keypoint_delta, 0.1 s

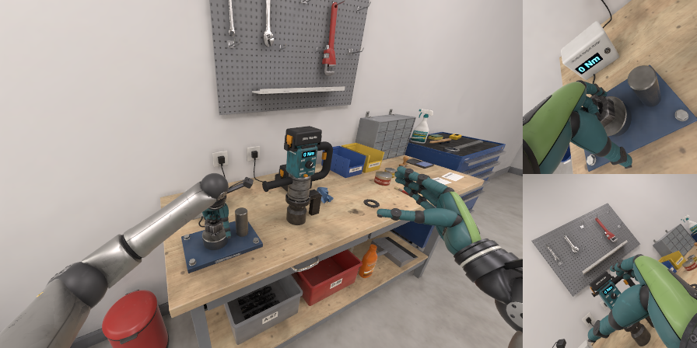R 263 209 357, -76 -4 65, 60 -40 69, 96, tips 15 -12 123, 21 106 124, 4 106 125, -13 107 122, -28 104 102. L -132 469 572, 12 99 -4, 43 -9 -90, 74, tips 15 12 123, 17 -110 122, 6 -43 74, -10 -40 66, -21 -39 60. Camera 584, 0 43 90, 100 0 0

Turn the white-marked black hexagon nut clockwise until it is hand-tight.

R500500500499499499499499499 L515502475495500508502498494t500500500i501517505m500500499l500499499
